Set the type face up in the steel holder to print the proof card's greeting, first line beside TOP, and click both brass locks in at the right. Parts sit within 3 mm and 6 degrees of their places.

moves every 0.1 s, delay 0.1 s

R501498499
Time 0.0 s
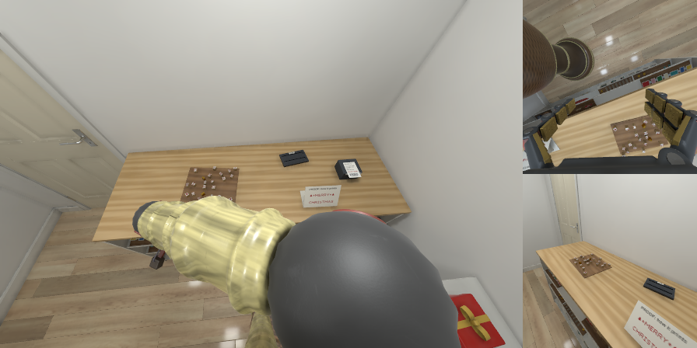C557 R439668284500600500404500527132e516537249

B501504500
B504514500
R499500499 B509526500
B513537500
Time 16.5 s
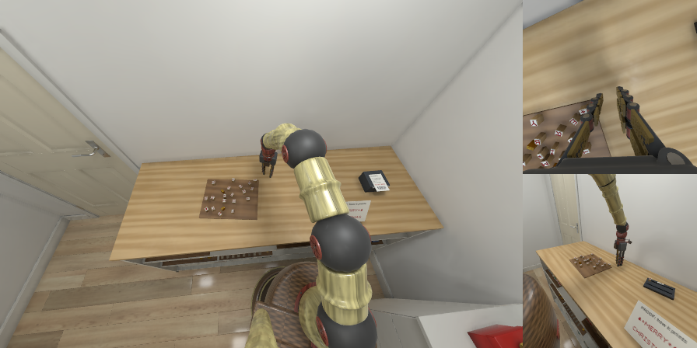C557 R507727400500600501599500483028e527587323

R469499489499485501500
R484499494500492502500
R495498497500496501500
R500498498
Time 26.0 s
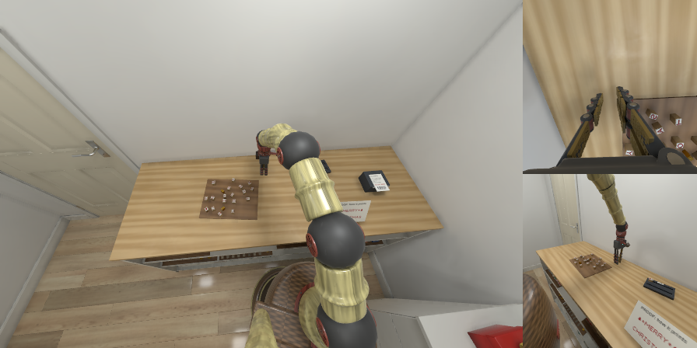C557 R501727404500600501494501400028e524591324

R437498485500508500500
R438500484500508501500
R441500485500507501500
R451500487500506501500
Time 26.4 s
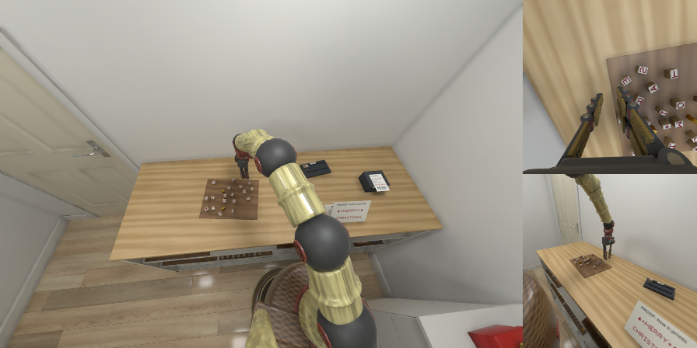C557 R474727398501600501483501402028e510594321

R462499491500505501500
R478499493
R490498496500501501500
R498498498
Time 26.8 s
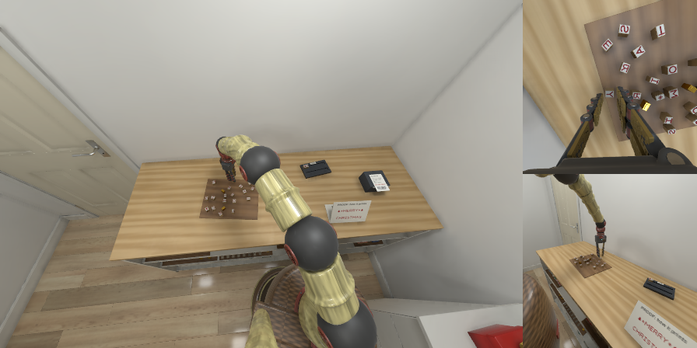C557 R457728394501600500476500403028e501598319

R500498499
hold
hold
R500501501500502501500
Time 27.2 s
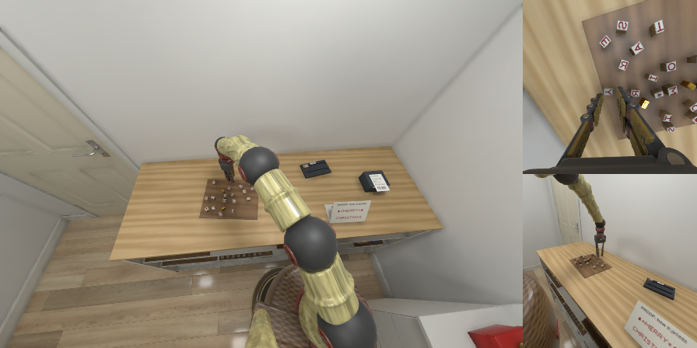C557 R456728394500600500475500403028e500598319

R500504502500504501500
R501507502500503500500
R501508500
R501509498
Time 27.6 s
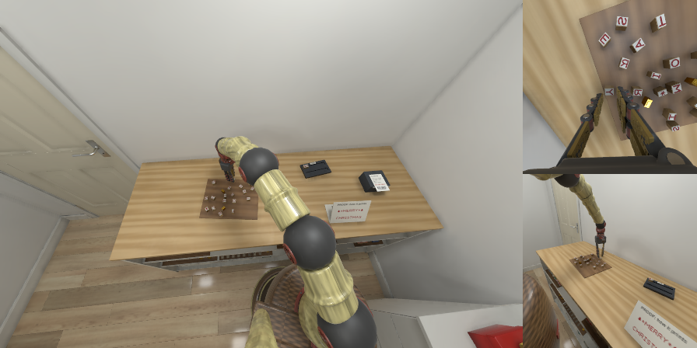C557 R456730395500600500472500404028e500601320

R501507498501500500485
R501504499
R501502498
hold
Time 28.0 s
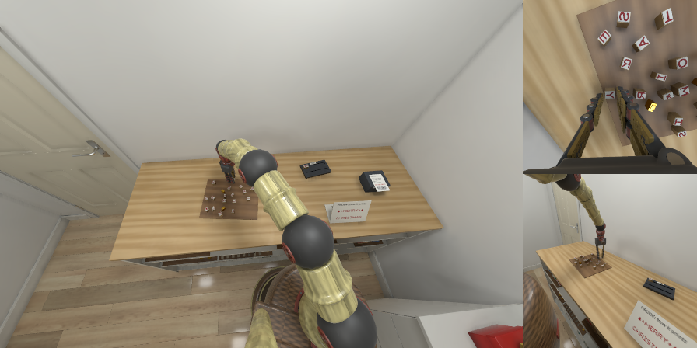C557 R456734395500600500472500404028e500603320

hold
hold
hold
hold
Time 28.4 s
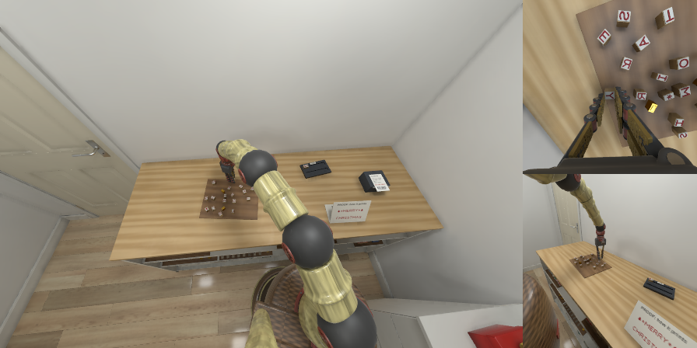C557 R456735395500600500472500404019e500604320

R501498499500500500493
R501498499500500500504
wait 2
R501496498
R501493498
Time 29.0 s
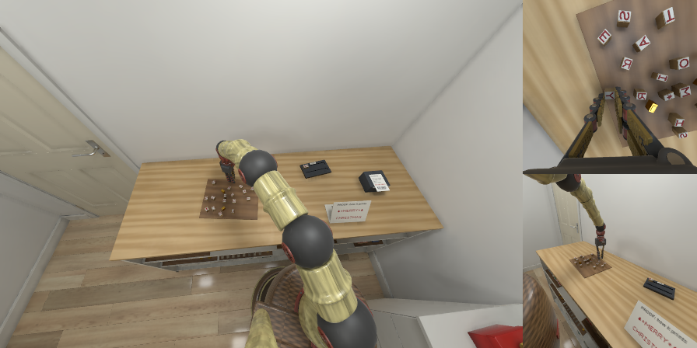C557 R456735395500600500472500404019e500604320

R501486499
R503480499500501500500
R509477501500505500500
R519479502500511500500
